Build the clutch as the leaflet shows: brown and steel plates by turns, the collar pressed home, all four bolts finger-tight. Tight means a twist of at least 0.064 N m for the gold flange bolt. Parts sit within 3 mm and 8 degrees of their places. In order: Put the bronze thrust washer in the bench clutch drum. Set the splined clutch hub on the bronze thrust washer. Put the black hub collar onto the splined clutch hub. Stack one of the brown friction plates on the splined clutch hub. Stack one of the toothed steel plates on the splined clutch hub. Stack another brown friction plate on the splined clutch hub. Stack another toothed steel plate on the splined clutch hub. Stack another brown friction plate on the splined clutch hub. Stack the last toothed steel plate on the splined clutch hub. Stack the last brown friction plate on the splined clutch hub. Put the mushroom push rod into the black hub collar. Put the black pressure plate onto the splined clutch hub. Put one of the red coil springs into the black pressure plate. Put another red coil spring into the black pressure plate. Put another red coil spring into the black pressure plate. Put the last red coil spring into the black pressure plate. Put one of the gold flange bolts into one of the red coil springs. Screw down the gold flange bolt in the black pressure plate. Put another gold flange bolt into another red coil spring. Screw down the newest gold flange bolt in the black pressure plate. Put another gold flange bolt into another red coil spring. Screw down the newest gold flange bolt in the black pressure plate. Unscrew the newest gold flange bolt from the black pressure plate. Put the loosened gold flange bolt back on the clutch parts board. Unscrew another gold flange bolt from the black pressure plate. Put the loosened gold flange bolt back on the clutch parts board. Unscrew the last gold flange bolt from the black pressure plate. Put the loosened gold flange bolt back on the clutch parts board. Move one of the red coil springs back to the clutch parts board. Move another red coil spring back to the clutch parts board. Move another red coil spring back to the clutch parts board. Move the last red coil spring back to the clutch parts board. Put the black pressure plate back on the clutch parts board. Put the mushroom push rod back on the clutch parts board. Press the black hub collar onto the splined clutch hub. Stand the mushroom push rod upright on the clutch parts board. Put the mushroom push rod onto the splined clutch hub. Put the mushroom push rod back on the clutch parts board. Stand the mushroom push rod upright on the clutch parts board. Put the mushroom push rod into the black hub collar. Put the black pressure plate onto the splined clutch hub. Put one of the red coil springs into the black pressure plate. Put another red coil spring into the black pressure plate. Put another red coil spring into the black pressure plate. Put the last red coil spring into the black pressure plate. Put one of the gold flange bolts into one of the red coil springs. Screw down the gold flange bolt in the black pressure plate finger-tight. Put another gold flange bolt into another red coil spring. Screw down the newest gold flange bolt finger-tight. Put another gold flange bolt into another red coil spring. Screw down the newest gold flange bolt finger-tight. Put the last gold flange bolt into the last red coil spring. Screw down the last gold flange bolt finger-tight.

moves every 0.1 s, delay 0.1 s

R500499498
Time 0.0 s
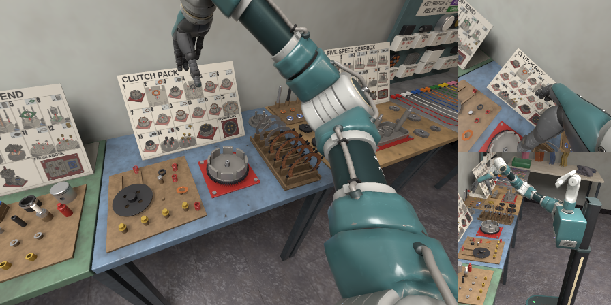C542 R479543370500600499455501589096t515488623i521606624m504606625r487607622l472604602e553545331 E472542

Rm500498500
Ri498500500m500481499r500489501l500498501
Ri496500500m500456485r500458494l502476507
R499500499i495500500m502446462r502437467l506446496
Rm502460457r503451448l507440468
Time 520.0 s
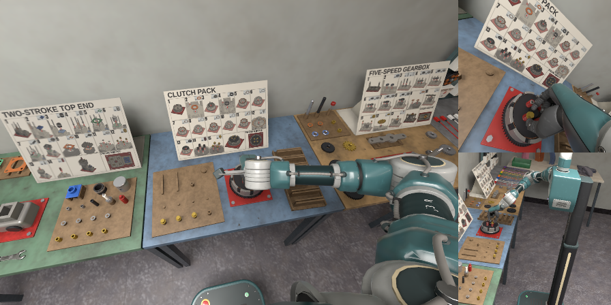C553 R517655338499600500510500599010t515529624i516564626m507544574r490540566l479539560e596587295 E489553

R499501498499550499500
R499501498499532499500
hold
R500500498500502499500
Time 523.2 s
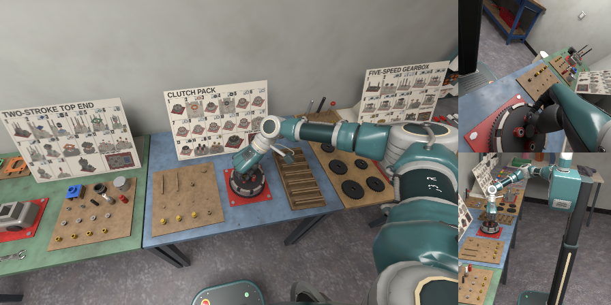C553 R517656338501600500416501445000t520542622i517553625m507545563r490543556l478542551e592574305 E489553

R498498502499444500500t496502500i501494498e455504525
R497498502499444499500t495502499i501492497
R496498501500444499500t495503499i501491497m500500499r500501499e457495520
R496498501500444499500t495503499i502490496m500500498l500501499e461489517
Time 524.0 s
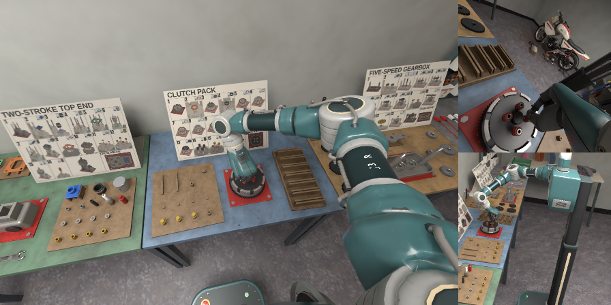C553 R518656338500600500555500417000t523545622i517552625m507545563r490543556l478542551e562571320 E489553

hold
hold
R495498498500503500500t493488503i499507501m499498511r500497510l501497509
R494498498500509501500t493484503i498511500
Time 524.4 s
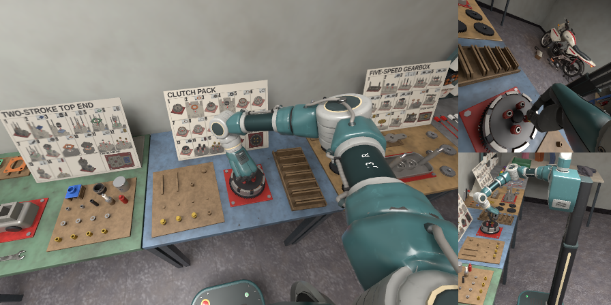C553 R518655338501600500557500418000t523545621i517555625m507544565r490541558l478540553e561571320 E489553

R494499498500526501500t492483503
R495500497500543501500t491483503m500500502e517507494
R499499498500552500500t496493501m500500501e526505491
R500498499500554501500t500499500
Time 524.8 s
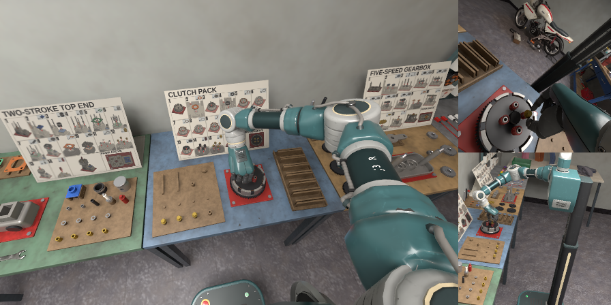C553 R517655338500600501506501400012t514527625i515564625m506543574r490540566l479539560e569573317 E489553

R500499498500554501500t501502500
R500499498500554501500e541503480
R499499498500555501500
R499499498500555501500e541496476
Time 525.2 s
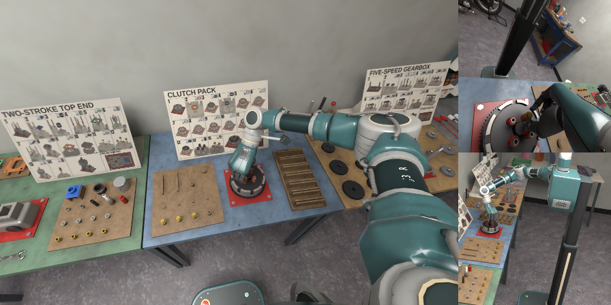C553 R517655338500600500433501426010t515529625i515564625m506543574r490540566l479539560e585574309 E489553

R499499499500554501500
R499499499500552501500
R499499498500544501500e524487483
R499499498501536501500
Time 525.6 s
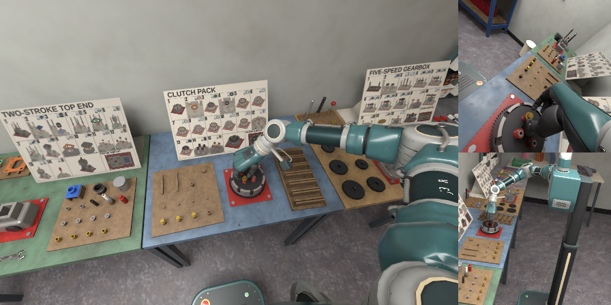C553 R517655338501600500400500491010t515529625i515564625m506543574r490540566l479539560e598570300 E489553

R498499499501531500500e510483495
R499499498500528500500
R499498499500526501500
R499499497500524501500e504498496
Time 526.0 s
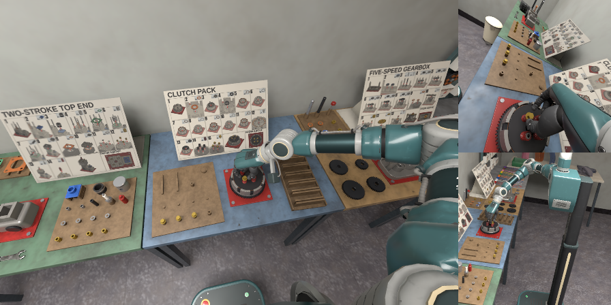C553 R517655338500600500406500533010t515529625i515564625m506543574r490540566l479539560e601564298 E489553

R498500497500522500500
R498499499500522500500
R499500499500527500500
R499500499501534500500
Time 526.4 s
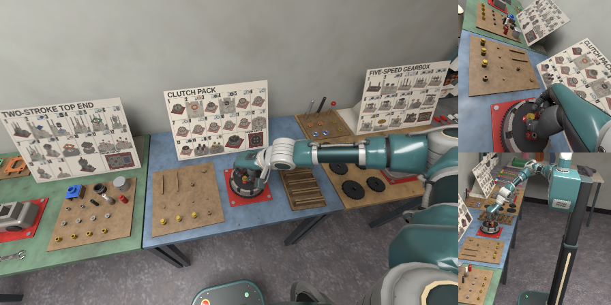C553 R517655338500600499423501564010t515529625i515564625m506543574r490540566l479539560e603570295 E489553

R499499500501540500500
R499499500501546500500e490526500
R499499500501551500500
R499500500501553500500e472529513
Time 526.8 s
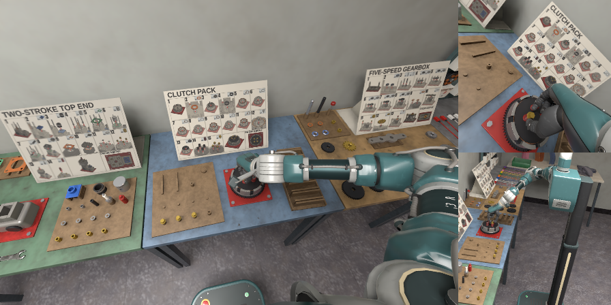C553 R517655338500600500478500598010t515529625i515564625m506543574r490540566l479539560e599582294 E489553

R499501499500554500500
R499501499500554500500
R499501498500552499500e459528513
R499500498500534499500
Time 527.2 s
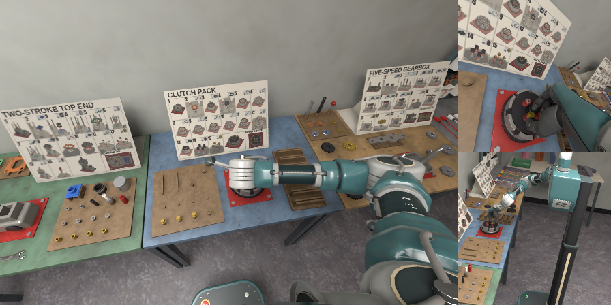C553 R517655338498600500546500589010t515529625i515564625m506543574r490540566l479539560e588592298 E489553

R498500498
R500500498499502499500
hold
Rt500503500i500500501
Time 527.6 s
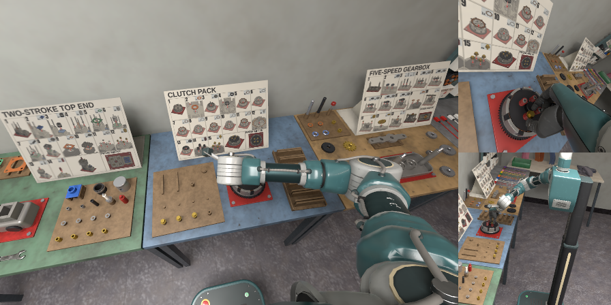C553 R517655338499600500563500577010t515529625i515564625m506543574r490540566l479539560e581596301 E489553

R500500499500499499500t500506500i500497501
R502501500500498499500i500496500
R502501500500496499500t500506500i501493500
R500500499500493499500t500505500i501494500
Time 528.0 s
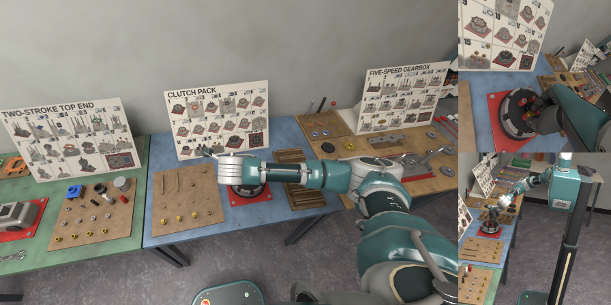C553 R518656338501600500561500579003t515534625i516560626m506543574r490540566l479539560e582596300 E489553

R499499499499483500500t500501500
R500500499499472500500t500506498i500495498m500500499l500500499
R500500499500460500500t501510496i501491496m500500497r500501498l500500498e532477490
R499500498500450500500t501514495i502489495r500500497l501500497
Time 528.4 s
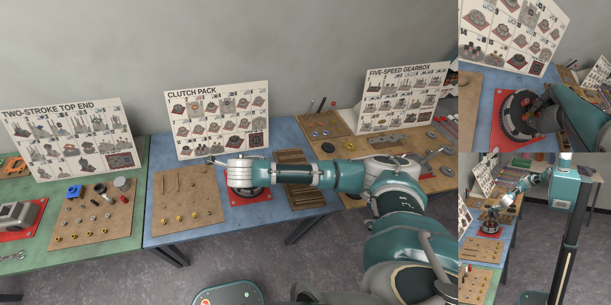C553 R518656338501600499534501594001t515535625i516558626m506543574r490540566l479539559e587593299 E489553

R499499498500445500500m500500497r500500497
R499499498499444500500t498511496m500500497r500500497l501501497e531466487
R499500498499449501500t495511496m500500497r500500497
R500500499499455501500m500500497r500500497l500500498
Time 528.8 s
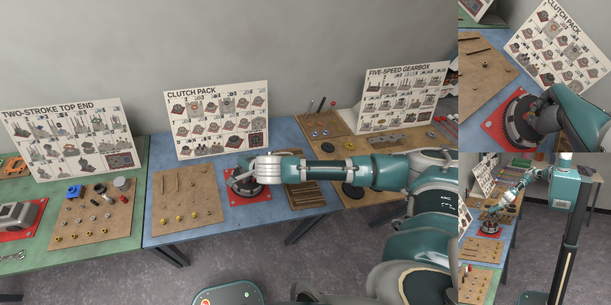C553 R517656338502600499457502590000t518538624i516558625m506544570r490540562l479539556e601580294 E489553

R500499500500460501500t497509497m500500497r500500497l500500498
R501499501500469501500e499473510
R501499502500476501500t500507498m500500497r500501497l500501498
R501500501500478500500t499507498m500500497l500501498e490474516
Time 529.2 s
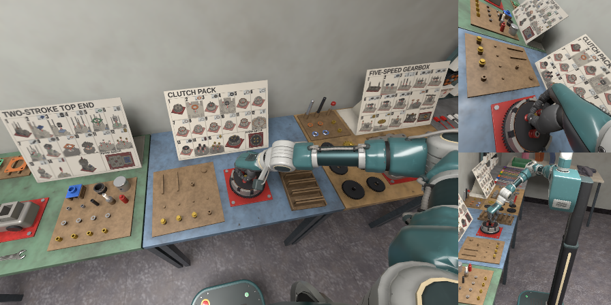C553 R517656338501600499415501552000t518541623i517553623m506544566r491540558l479540553e603567297 E489553

R501500501500478500500
R501500502500478499500m500501498r499501499l500501499e492492509
R501500503500476499500e499509500
R501500502500474500500e500522496
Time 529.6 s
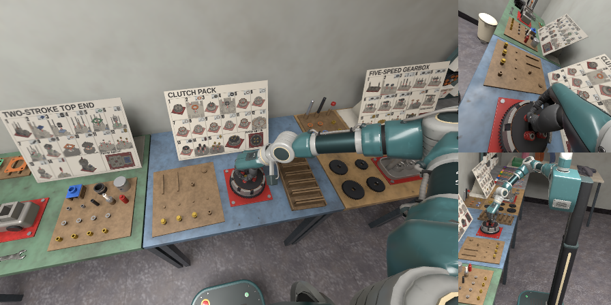C553 R518656338502600499402502521000t520542623i517554624m506545563r490541557l478541551e600563301 E489553

R500500502500473501500r500502499e497526497
R500500502500471500500e493522501
R500499502500461500500
R499499502499451500500
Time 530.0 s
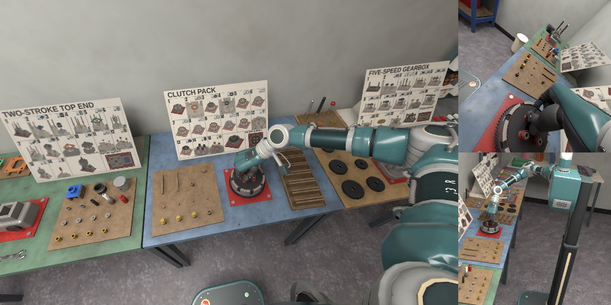C553 R518656338501600500403501474000t520543623i517554624m506545563r490543556l478541551e596572302 E489553

R498499502499445500500
R498499501499444500500l500501500e457505527
R498498501499444500500i501493498
R498498501500444499500
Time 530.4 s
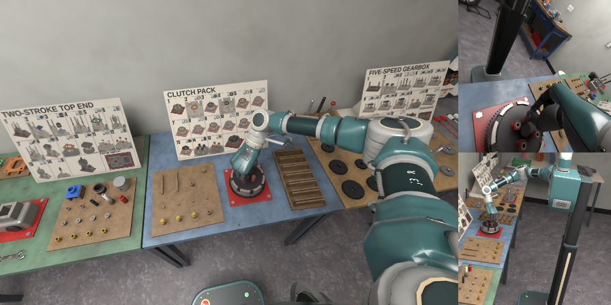C553 R518656338500600499453500412000t521545622i517554624m506545563r490543556l478542551e580575312 E489553

R497498501500444499500e457497519
R496498501499444499500i501492497e459491517
R496498500499444499500t496504498e463487515
R497498499499448499500
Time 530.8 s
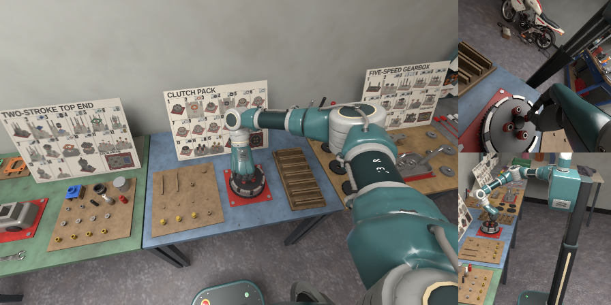C553 R518656338500600500532500405000t521546622i517553624m506545563r490543556l478542551e564572319 E489553

R497498498500467499500
R496498498500487500500
hold
R496499498
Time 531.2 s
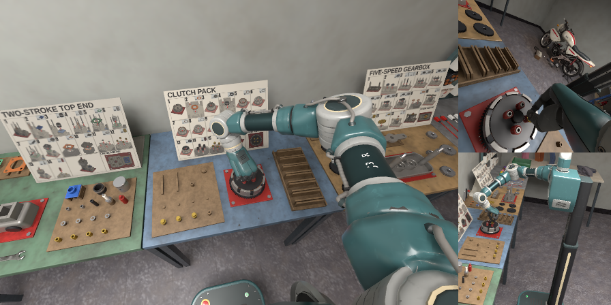C553 R518655338500600500559499419000t522545622i516554624m506545563r490543556l478542551e561570320 E489553

hold
R495499497500503500500t494498501i500497499m500500502r500499502l500499501
R494499497500509500500t494490502i500504500m500497505r500499504l501498505
R494499497501526501500t493485503i499509501m500499509r500497507
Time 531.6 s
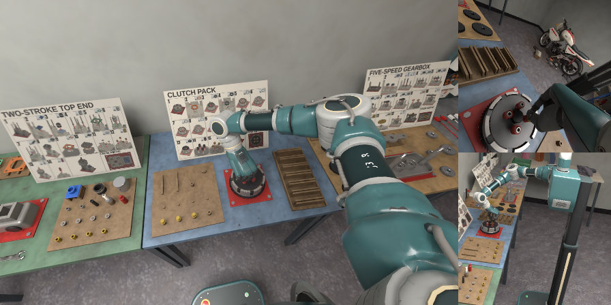C553 R518655338501600500554499416000t522545622i516556624m506544565r490542558l478541553e561571320 E489553

R495499497501543501500t492483503i499508501r500498507l500499503e518507494
R496500497500552501500t490482503i499506501m500501505r500499505l500500502e526506491
R499500498500554501500t494490501r500500502e534504487
R500499498500554501500t499498500m500500502r500500502l500500502
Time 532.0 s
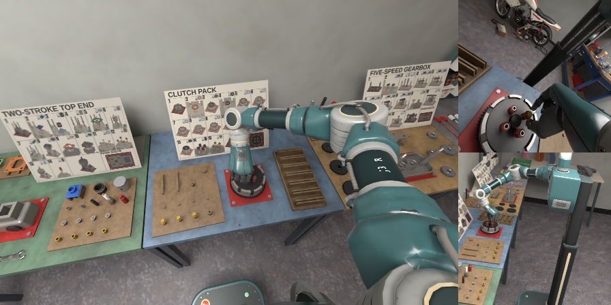C553 R517655338501600500486500401013t513526625i515564625m506544573r490540565l478540557e572573316 E489553

R500498499500554501500t502503500
R499499498500555501500e541500478
R499499499500555501500l501500501
R499499498500554501500
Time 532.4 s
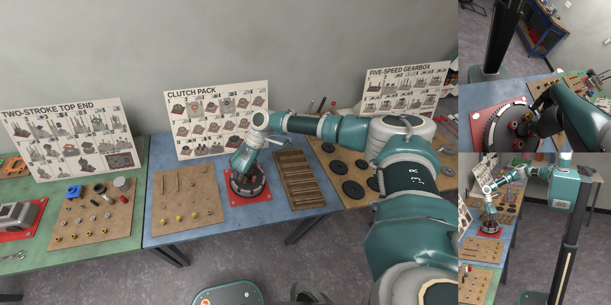C553 R517655338501600500419501441010t515529625i515564625m506544574r490540566l478540558e589573307 E489553

R499499498500552501500e534491476
R498499498501545501500l500499501e523484485
R498499499501536500500
R499499499500531500500
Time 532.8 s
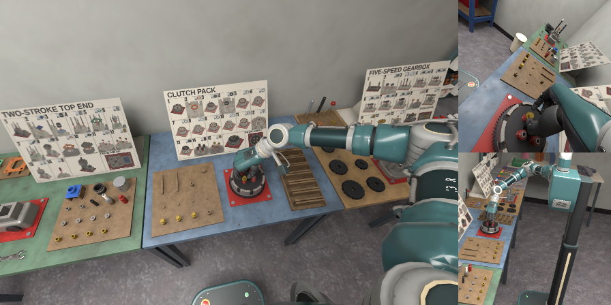C553 R517655338501600500400501503010t515529625i515564625m506544574r490540566l479539559e599567300 E489553

R499500498500528501500
R499499498501525501500e504486499
R498499498501523500500
R498499498500522500500
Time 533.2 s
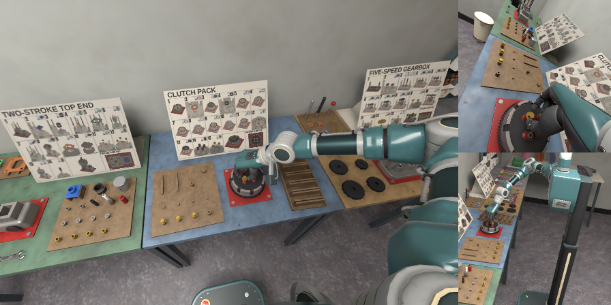C553 R517655338501600500408501540010t515529625i515564625m506544574r490540566l479539559e601563299 E489553

R499500498500522500500
R500499499500526500500
R499499499501533500500
R499499500501539500500
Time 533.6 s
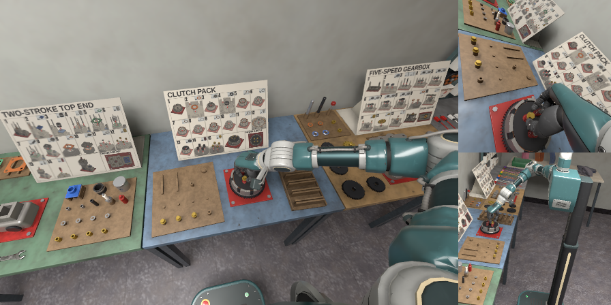C553 R517655338501600499431501573010t515529625i515564625m506544574r490540566l479539559e604572294 E489553

R499499500501545501500e490525500
R499500500501550500500
R498500500501553500500
R498500499501554500500e465531516
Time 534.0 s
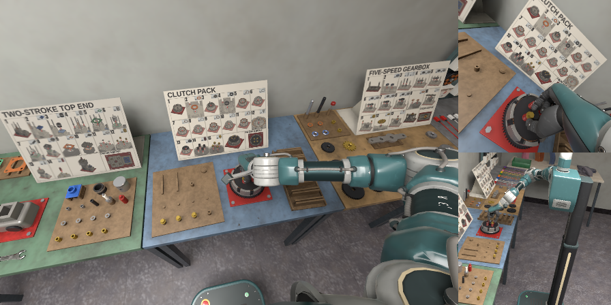C553 R517655338499600499496501600010t515529625i515564625m506544574r490540566l479539559e597584296 E489553

R499501499500554499500
R499501498500553499500
R499501497500536499500e470518508
R499500497500515499500
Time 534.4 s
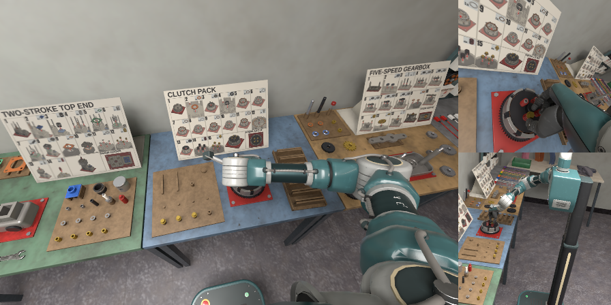C553 R517655338499600501561500579010t515529625i515564625m506544574r490540566l479539559e582595301 E489553

hold
R499500498499500499500
hold
Rt500502500i500498500
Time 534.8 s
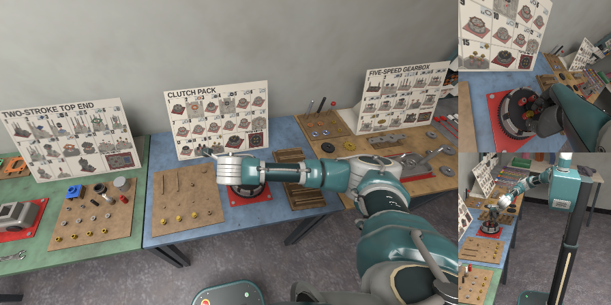C553 R517655338500600500563500577010t515529625i515564625m506544574r490540566l479539559e581596301 E489553

R500501500500499500500t500506500i500495500
R501501501500498500500
R501501500500496500500t500505500i501494500
R500500499500493500500t500505500i500499500
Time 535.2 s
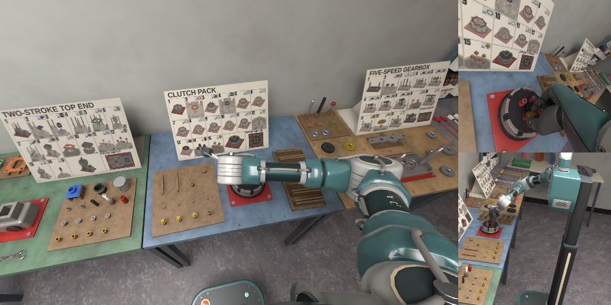C553 R518656338500600500562500579003t515534625i516560626m506544574r490540566l479539559e581595301 E489553

R500499499500484500500t500504499i500496499r500500499
R500499499500473500500t500508497i501492497m500500497r500500497l500500498
R500500499500461500500t501511496i502489496l501500497
R499500500500451500500i502489496m500500497r500500497e536471488
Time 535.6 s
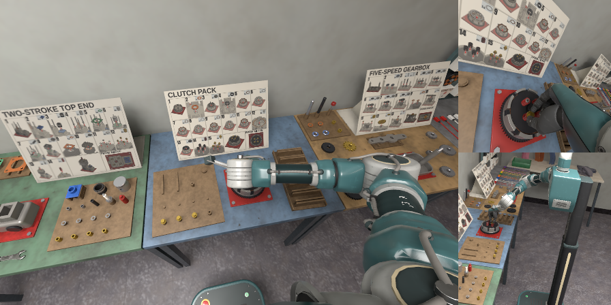C553 R518656338500600499527501596000t516536624i516558625m506544572r490540564l479539558e591590298 E489553

R499499499500445500500t499510496m500500497r500500497l501501497
R499499499500444500500m500500497r500500497
R500500498500449500500m500500497r500500497l500500498e522469491
R500500499500455501500i501492497m500500497r500500497l500500498
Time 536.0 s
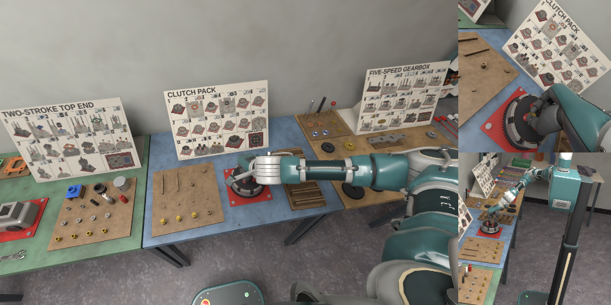C553 R517656338501600499451501587000t518538623i516556625m506544569r490540560l479540555e602577294 E489553

R500500500500459501500
R501499501500468501500t497507498m500500497r500501498l500501498
R501499501500476500500t499506498m500500497r500501498l500501498
R501499501500480500500m500500497e490473516
